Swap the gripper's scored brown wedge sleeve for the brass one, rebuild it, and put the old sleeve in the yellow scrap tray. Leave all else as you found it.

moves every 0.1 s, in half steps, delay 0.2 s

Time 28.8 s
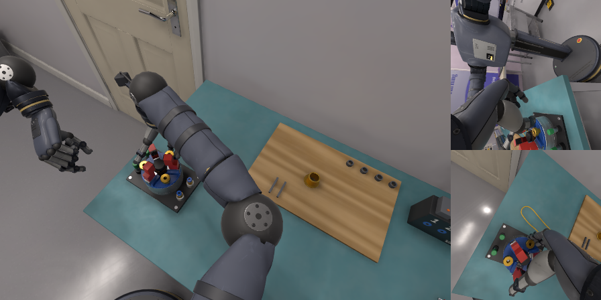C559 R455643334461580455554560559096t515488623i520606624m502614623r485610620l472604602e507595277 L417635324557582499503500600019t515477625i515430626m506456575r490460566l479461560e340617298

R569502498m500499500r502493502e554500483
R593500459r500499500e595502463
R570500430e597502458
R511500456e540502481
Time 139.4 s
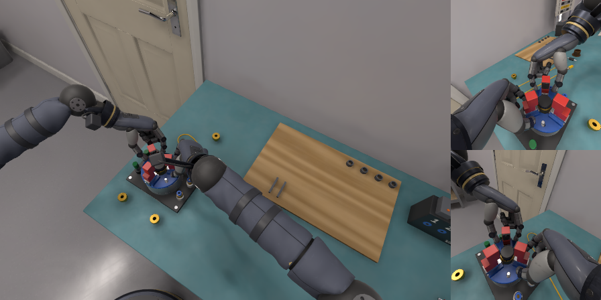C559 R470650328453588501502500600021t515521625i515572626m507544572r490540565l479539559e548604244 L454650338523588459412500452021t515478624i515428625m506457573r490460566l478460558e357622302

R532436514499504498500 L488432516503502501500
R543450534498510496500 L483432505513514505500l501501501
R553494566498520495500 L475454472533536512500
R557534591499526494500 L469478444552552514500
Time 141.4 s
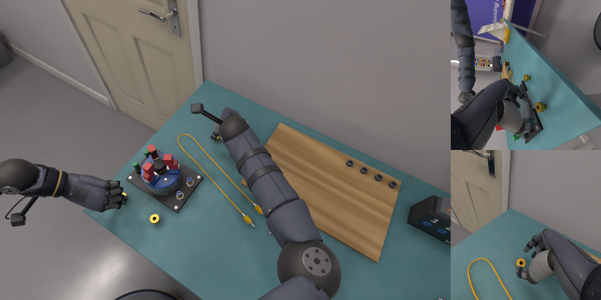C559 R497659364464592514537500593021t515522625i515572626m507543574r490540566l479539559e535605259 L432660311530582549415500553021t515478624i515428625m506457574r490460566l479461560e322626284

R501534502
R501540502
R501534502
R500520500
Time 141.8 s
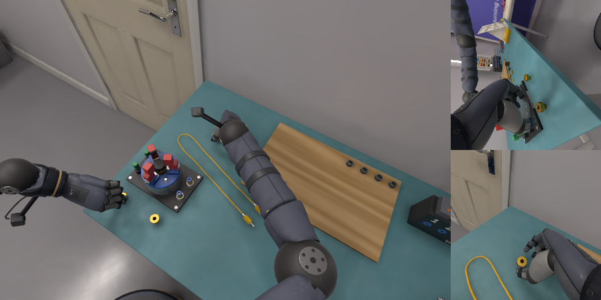C559 R498665365464592514537500593021t515522625i515572626m507543574r490540566l479539559e534608260 L432659311530582549415500553021t515478624i515428625m506457574r490460566l479461560e322626284

hold
hold
hold
hold
Rt500506500i500494500
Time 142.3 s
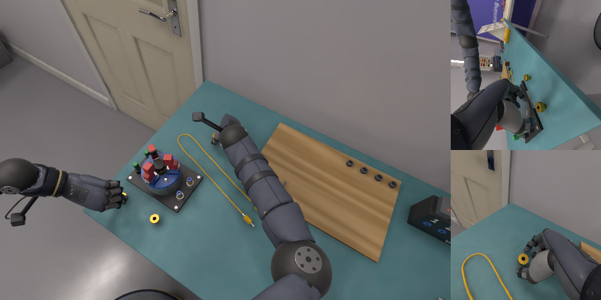C559 R498668365464592514537500593021t515522625i515572626m507543574r490540566l479539559e533610260 L432659311530582549415500553021t515478624i515428625m506457574r490460566l479461560e322626284

hold
Rt500506500i500494500
Rt500505500i500494500
Rt500505500
Rt501505498i501495498
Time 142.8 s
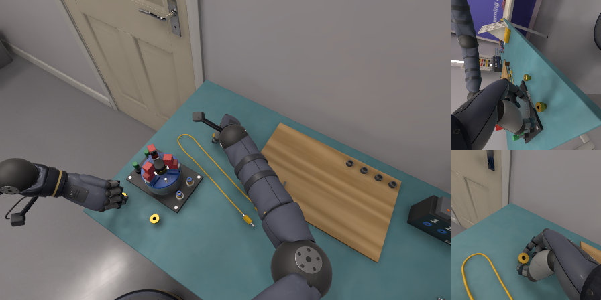C559 R498668365464592514537500593011t515528625i515565626m507543574r490540566l479539559e533610260 L432659311530582549415500553021t515478624i515428625m506457574r490460566l479461560e322626284

R500496500t501510497i502490497m500500497r500501498l500500498
R499488498t501514495i502486495r500500497l501500497
R499466498m500500497r500500497
R494446496500492500500t501514496i502485496m500500497r500500497l501501497
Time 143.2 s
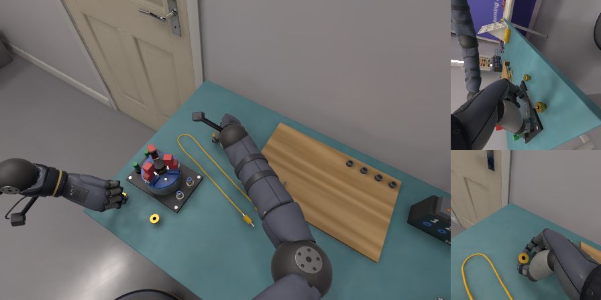C559 R498667365464592514537500593009t515530624i516564625m507544572r490541564l479539558e534609260 L432660311530582549415500553021t515478624i515428625m506457574r490460566l479461560e322626284

R478438485500466500500i502486496m500500497r500500497
R458440475500438500500m500500497r500500497l500500498
R447446469500422500500m500500497r500500497l500500498
R444452468500418500500
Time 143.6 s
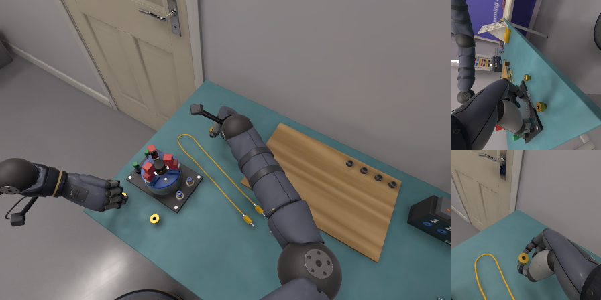C559 R493655361462592505514500599009t515529624i515563625m507544568r490540560l479540554e536606259 L432659311530582549415500553021t515478624i515428625m506457574r490460566l479461560e322626284

R441456465500414500500m500500497r500501498l500501498
R436456463498410501500e446492541
R432456460498408501500e428484551
R431458456499410503500m500501498r499501499l500501499e417480554
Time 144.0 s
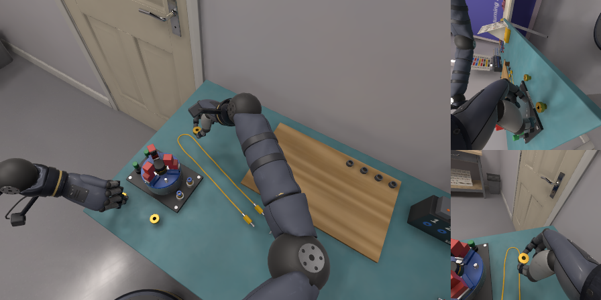C559 R481645353466592481453500588009t515529624i515563625m507544565r491541558l479541552e528605265 L432660311530582549415500553021t515478624i515428625m506457574r490460566l479461560e322626284

R437482451498432501500e445488533
R451514447500462500500
R468532453500484500500r500501499
R483534466 L504500498
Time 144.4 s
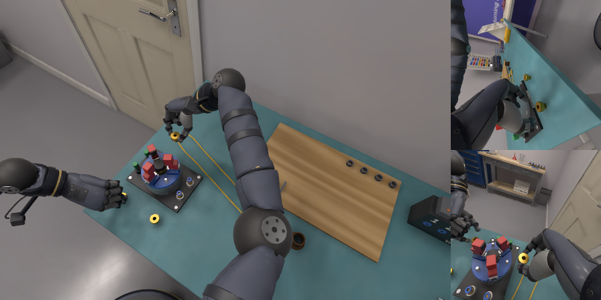C559 R468641343479592468416500555010t515529624i515563625m507545563r490542557l478542551e519604271 L431660311530582549415500553021t515478624i515428625m506457574r490460566l479461560e322626284

R490522482
R493510494498500501500
hold
hold
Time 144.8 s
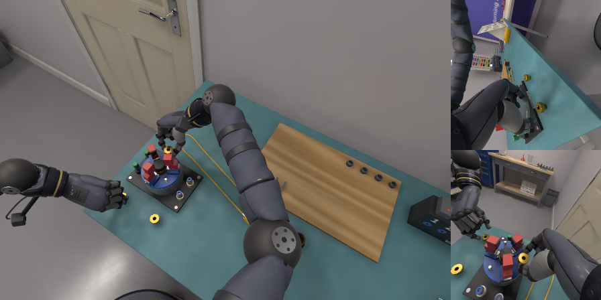C559 R465646338479592467415500553010t515529624i515563625m507545563r490542556l478542551e522608269 L432660311530582549415500553021t515478624i515428625m506457574r490460566l479461560e322626284

hold
hold
R501506497 L500518500
R501514497 L500534500
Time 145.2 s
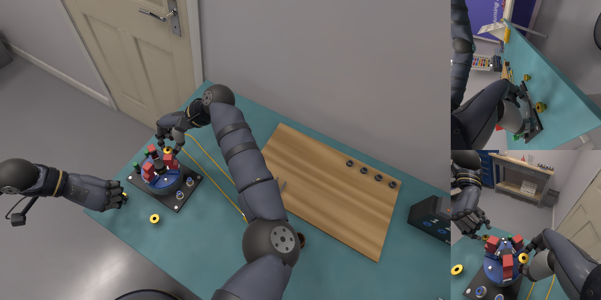C559 R465646338479592467415500553010t515529624i515563625m507545563r490542556l478542551e522608269 L432660311530582549415500553021t515478624i515428625m506457574r490460566l479461560e322626284

R502520499 L500540500
R500518500 L500534500
R500512500 L500520500
L500506500
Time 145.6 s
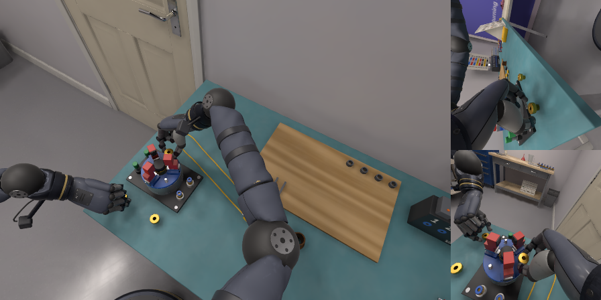C559 R465650338479592467415500553010t515529624i515563625m507545563r490542556l478542551e522610269 L432667311530582548415500553021t515478624i515428625m506457574r490460566l479461560e322629283

hold
hold
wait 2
Rt500507498i501493498 Lt500492500i500508500
Rt501500500i500499500 Lt500497500i500503500
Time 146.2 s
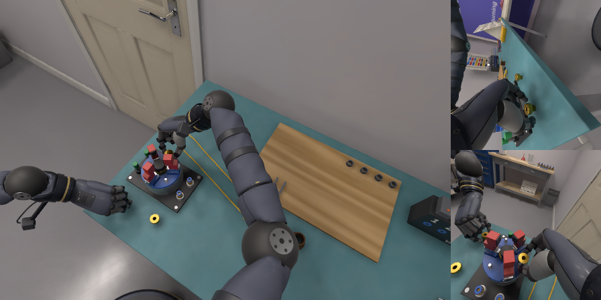C559 R465650338479592467415500553010t515529624i515563625m507545563r490542556l478542551e522610269 L432668311530582549415500553021t515478624i515428625m506457574r490460566l479461560e322630283

Rt500498500i500501500 Lt501492499i501508499m500499499r500500498l500500498
Rt500497500i500503500 Lt500496500i500506500m500499500r499500500l500500499
R501496502t500497500i500504500 Li500504500r500500501l500500501
R502488505t500496500i500506500m500500502r500499502l500499501 Lt500499499i500502499r500500501l500500501
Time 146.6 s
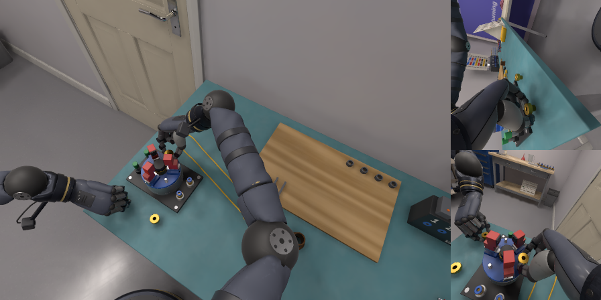C559 R465650338479592467415500553013t515527624i515565626m507545563r490542556l478542551e522610269 L432668311530582549415500553011t515472624i516434625m506456573r490460565l479461559e322630283

R506472513m500499507r500497503l500499503 L500496500t501493498i501507498m500500498r500499498l500499498
R511456519502498499500i500502500m500498508r500499506l500499503 L500488500t501487496i502512496m500500497r500500497l501500497
R517430523505496498500m499499507r500499504l501499506 L500468500m500500497r500500497l501500497
R518412516510492493500m499500504r500500503 L502450504500504500500t501486496i502513496m500500497r500500497l501500498
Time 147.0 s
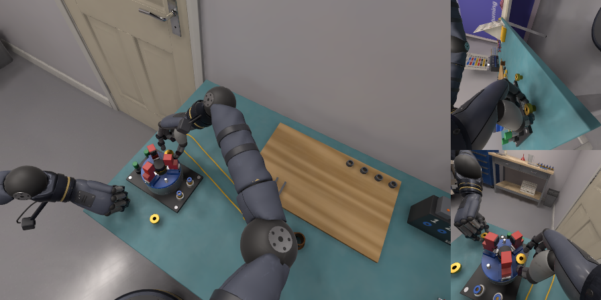C559 R466646340479592467415500553019t515524624i515571626m507544568r490540559l478541553e520607270 L432667311530582549415500553010t515471624i516436625m506456573r490460565l479461558e322629283

R504424483521484489500r500500502l501499504e526456489 L504446514500522500500m500500497r500500497l501500498
R487446449531478486500m500500502r500500502e560472467 L506448524500540500500m500500497r500500497l500500498e525484526
R482462429536474487500r500500502e570482456 L507448532500548500500m500500497r500500497l500500498
R480476415543470488500r500500502 L510450537500558500500
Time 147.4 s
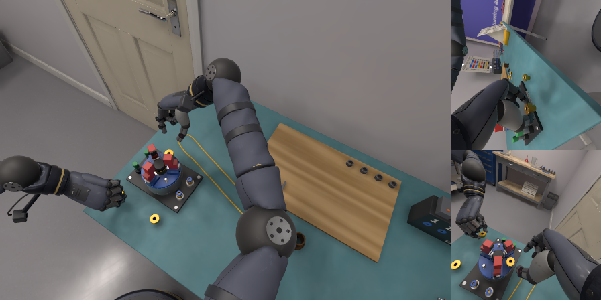C559 R468631340488597477411500545019t515523624i515571626m506543573r490540563l479539559e524598268 L432658313535582545422500562009t515471624i516437625m506456569r490460561l479461555e324625287

R475490402550466489500r500500502 L511450545500566500500m500500497r500499497l500499498
R471504395554462489500 L515450548500572500500
R472522390557460490500 L518448551501578502500m500500497l500499498
R476542395553462492500 L525458548499574503500
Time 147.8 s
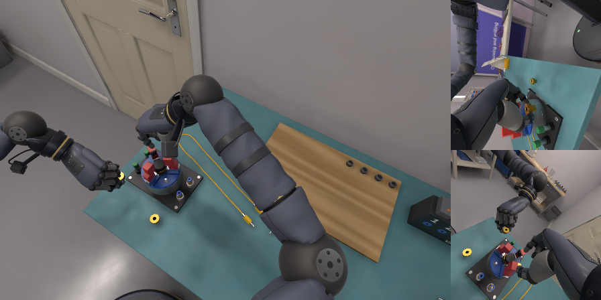C559 R463626322500599510403497523019t515523624i515571626m506543574r490540566l479539559e540599255 L435647321552582525457500590009t515470624i516437625m506456565r490460558l479460553e339622297

R480572410546466495500e545540432 L545492533499552503500m500499499r499499499l500499499e614464535
R483598427537472499500e536548436 L555522515501528502500e589482518
R486608443529480501500 L544534507
R489604459520486502500 L527530501r500498499
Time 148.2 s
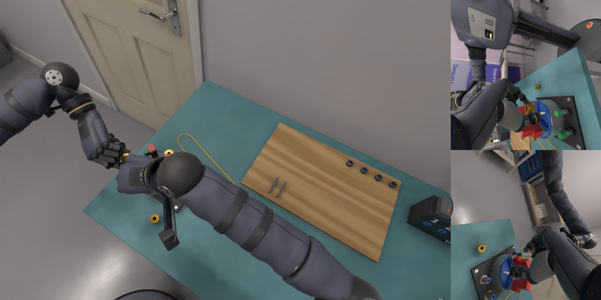C559 R458638303498589547400500496019t515523624i515571626m506543574r490540566l479539559e550607241 L443641328558582499501501600010t515470624i516437625m506455563r490459556l478459551e363615305

R492582477510492502500 L511518500
R499556492503496501500
R500528500
R500508500 L500500500
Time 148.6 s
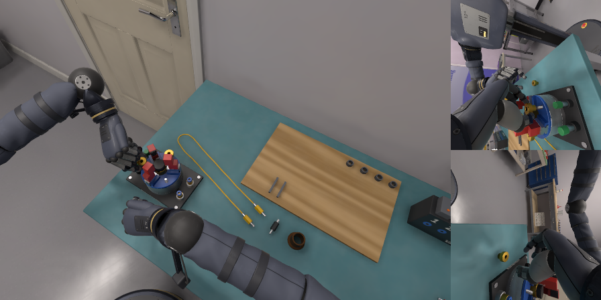C559 R456657296492582557401500487019t515523624i515571626m506543574r490540566l479539559e551617234 L448646328557582498503500600010t515470624i516437625m506455563r490457556l478458551e367617304

hold
hold
R502518499 L500508500
R504536498 L502516499
R504540498 L502518499
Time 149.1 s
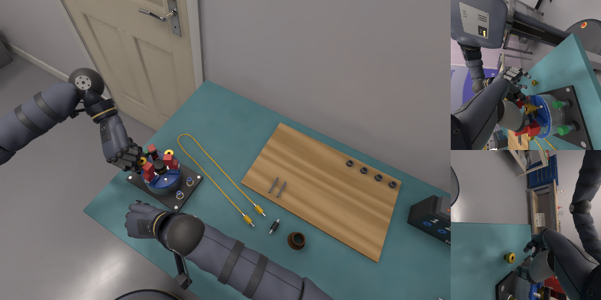C559 R456660296492582557401500486019t515523624i515571626m506543574r490540566l479539559e551618233 L448646329557582498503500600010t515470624i516437625m506455563r490457556l478459551e366617304

R502534499 L500516500
R499520498 L498512501
hold
hold
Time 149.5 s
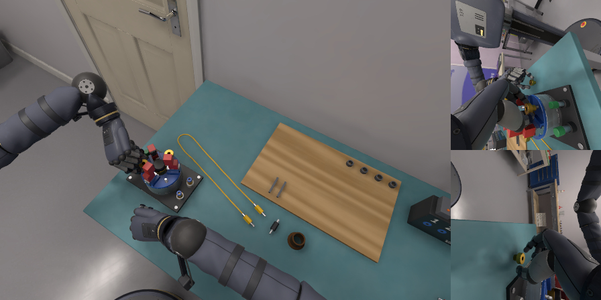C559 R457668296492582557401500486019t515523624i515571626m506543574r490540566l479539559e551621232 L448650328557582498503500600010t515470624i516436625m506455563r490457556l478459551e367619304

L500500500
Rt500504500i500495500 Lt501490498i501510497
Rt500509500i500494500 Lt500497499i500503499
Rt500504500i500494499 Lt500501500i500499500
Rt500504500i500494500 Lt500502500i500498500
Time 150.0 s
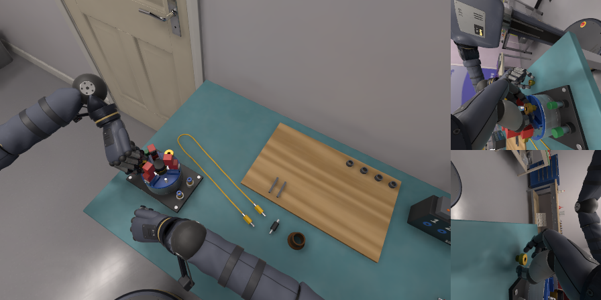C559 R457668295492582557401500486016t515525624i515569626m506543574r490540566l479539559e551621232 L448650328557582498503500600010t515471624i516436625m506455563r490457556l478459551e367619304

Rt500501499i500496499 Lt500503500i500497500
Rt500508498i501492498m500501499r500500498l500500499 L498494501t500504500i500497500
Rt501513496i502488496m500500497r500500497l500500497 L494488501t500503500i500497500m500500501r500501501l500500501
R500496500t501515496i502487496m500500497r500500497 L487474499t500502500m500501505r500502504l500500503
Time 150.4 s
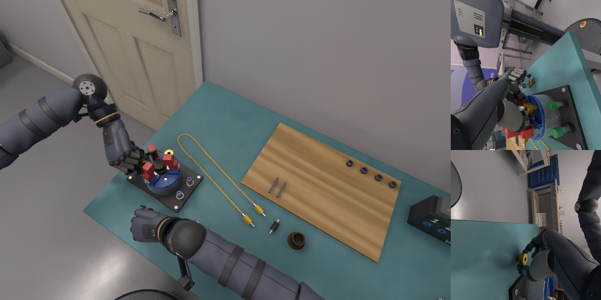C559 R457668295492582557401500486011t515528624i515564626m506543574r490540566l479539559e551621232 L448650329557582498503500600015t515473624i516433625m506455563r490457556l478459551e367619304

R500486500i502487496m500500497r500500497l501501497 L476462500t500502500i500498500m500500506l500501503
R500464500m500500497r500500497 L457442501m500500506r500501506l501502505
R504442505500496500500m500500497r500500497l501501498 L437430501m500500505r500501505l501501503e451468502
R521424523499484498500m500500497r500500497l500500498 L415440505m500501504r500500504l500500503e438470499
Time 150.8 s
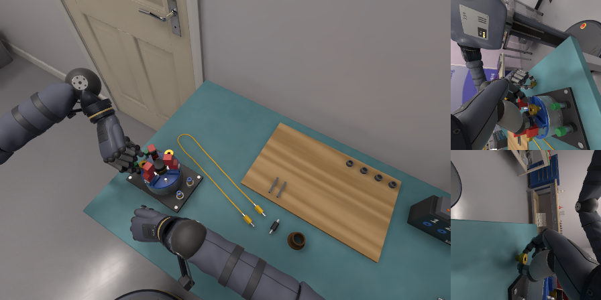C559 R457666296492582557401500486009t515530624i515564625m506544570r490540562l479540556e551620232 L444644329557582499503500600019t515476624i516430625m506455568r490459559l478459554e362616304

R538414542499470498500 L400458506i499500500m500501503r500500502l500500502e432484490
R549410557500462500500m500500497r500501497l500500498 L395468509r500500502e430486485
R550414565500458500500 L397474510e429472483
R526454565500468500500m500500497l500501498 L416480508l501500501e443472485
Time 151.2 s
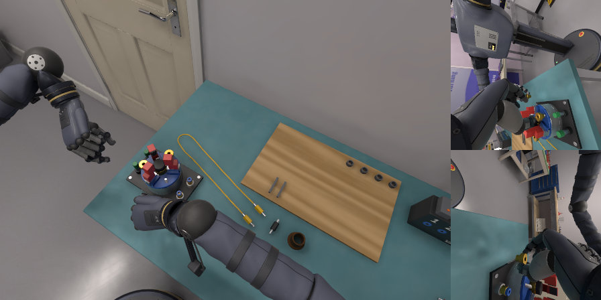C559 R462649302484582555404501471009t515530624i516564625m506544567r490540559l479540553e553610235 L425632330557582499503499600019t515477624i515429625m506457573r490459564l478460558e347611303

R497502563500482500500 L441486504r500500501e466482491
R485528550m500501498r499501499l500501499 L469494503
R487532534 L490498502m500500501l500501501
R494522516
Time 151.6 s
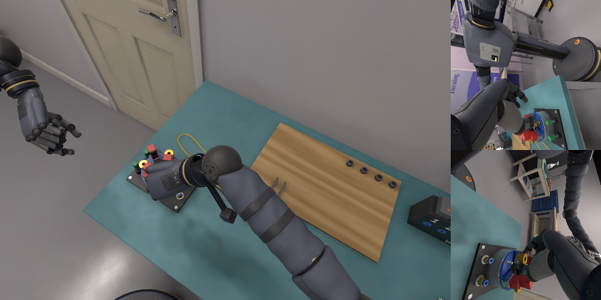C559 R466643315473582551412500453009t515530624i516564625m507544563r490541557l479541551e547610245 L409628332557582499503500600019t515477624i515429625m506457574r490460566l479460559e338607300

Rm500501500r500502499
R499500498
hold
hold
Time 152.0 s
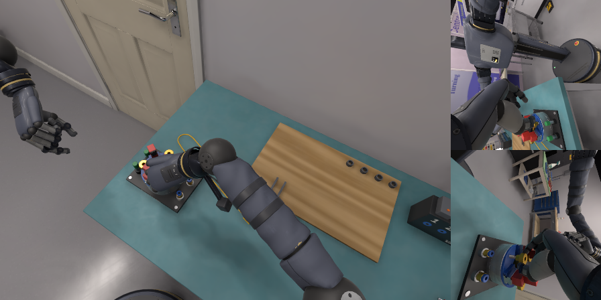C559 R465646318474582551412501453010t515530624i516564625m507545563r490543556l478541551e545612246 L408628332557582498503500600019t515477624i515429625m507457574r490460566l479461560e338607300

R500506500
R501514497
R501518497
R500518500
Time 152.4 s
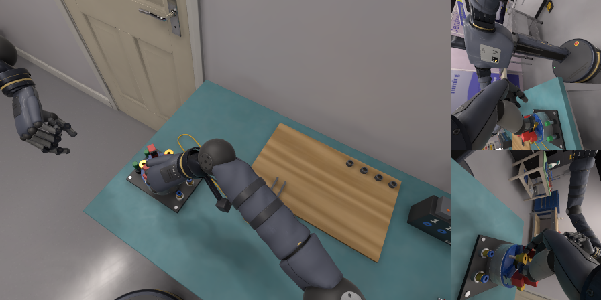C559 R464647318474582551412501453010t515530624i516564625m507545563r490543556l478541551e545613246 L408628332557582498503500600019t515477624i515429625m507457574r490460566l479461560e338607300

R500512500
hold
hold
Rt501511497i501490497
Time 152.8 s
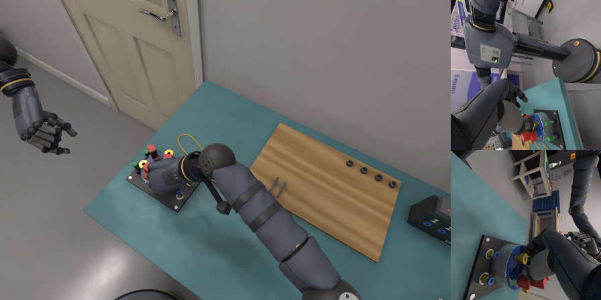C559 R465650318474582551412501453010t515530624i515564625m507545563r490543556l478541551e545614246 L408628332557582498503500600019t515477624i515429625m507457574r490460566l479461560e338607300

Rt500504499i500496499
Rt500499500i500501500
Rt500498500i500502500
R499494498t500497500i500503500
R502486495t500496500i500504500
R508470488t500489500i500511500m500499505r500499502l501498502
R513454479500496500500t500488500i500512500m500499506r500498506l500498505
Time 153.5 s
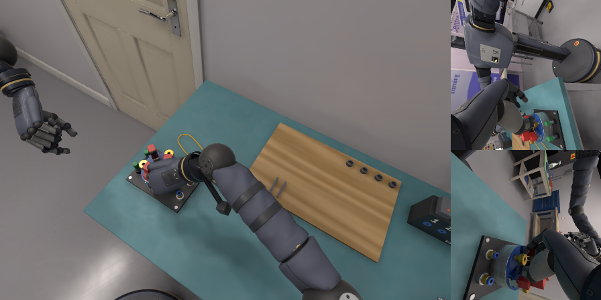C559 R465649317474582551412501453016t515526624i515568625m507545563r490543556l478541551e545613246 L408628332557582498503500600019t515477624i515429625m507457574r490460566l479461560e338607300

R521438473505484491500i500509500m500500506r500498504l500499504 L499498498
R524430474511470480500m500500506r500497504l500499506
R520444496518452466500m500499505r500498503e483446536
R511464519521438454500i500501500r500499503
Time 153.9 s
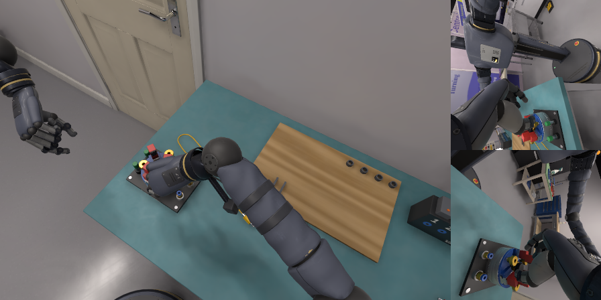C559 R469637312474582551418509444033t515514624i515579625m507544570r490540561l478539556e548607244 L408628332557582498503500600019t515477624i515429625m507457574r490460566l479461560e338607300

R505478533521432449500r500500502
R506482534523430448500m500500501r500500502
R508482534524430450500
R508482534524430450500r500501501e452448541
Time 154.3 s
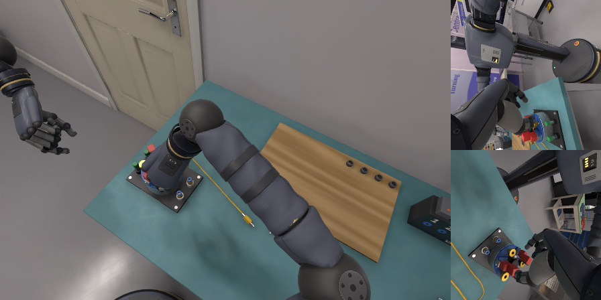C559 R471631318477582553462543418033t515513624i515580625m507543574r490539564l478539559e538597257 L408628332557582498503500600019t515477624i515429625m507457574r490460566l479461560e338607300

R507482532524432450500r500501501
R505484533523436453500
R505488526518448462500
R505490517514464472500
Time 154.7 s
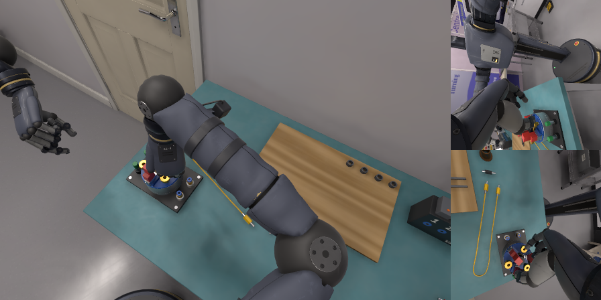C559 R473627325478580556523560423033t515513624i515580625m507543574r490540566l478539559e529588264 L408628332557582498503500600019t515477624i515429625m507457574r490460566l479461560e338607300

R503494507509482485500
hold
hold
R498500501
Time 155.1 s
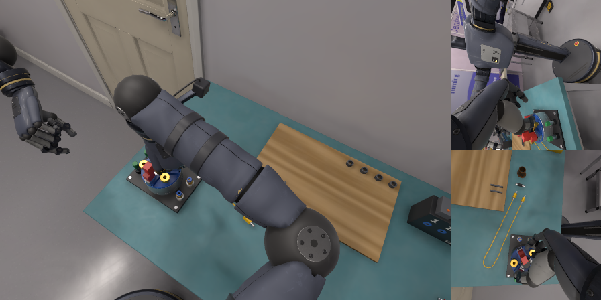C559 R474626327479579557543560433033t515513624i515580625m507543574r490540566l478539559e527585265 L408628332557582498503500600019t515477624i515429625m507457574r490460566l479461560e338607300

hold
Rt500497501i500504501m499500504r500500501
Rt500489501i502512501m499502520r500498512l501499504
Rt500481501i504520500m498522542r498512541l501501526
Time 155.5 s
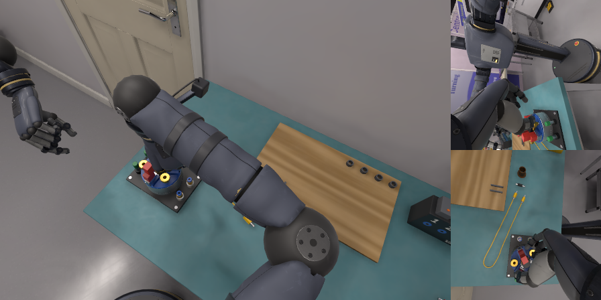C559 R473626327479579557543560433035t515513624i515582626m506543575r490540566l478539559e527585266 L408628332557582498503500600019t515477624i515429625m507457574r490460566l479461560e338607300

Rt500480498i505519498m498555543r497546553l497524546
Rt500486497i504512497m499552526r497564538l492559538
Rt500493498m500535508r499551512l493561514
Ri501503499m500516500r501522499l497535497
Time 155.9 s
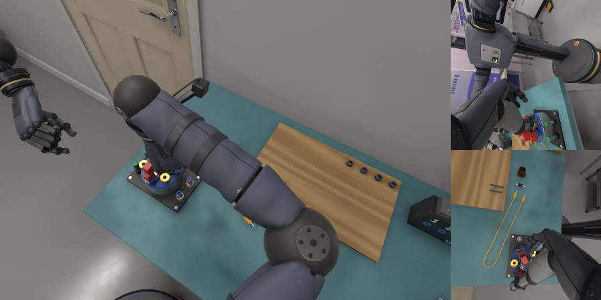C559 R473626327479579557543560433091t515491624i520603625m504590625r487581623l475565608e527585266 L408628332557582498503500600019t515477624i515429625m507457574r490460566l479461560e338607300

Rr500509498l500511495
Rm500504499l500506497
R500508500r500503500 Lt500507500i500493500
R498532505
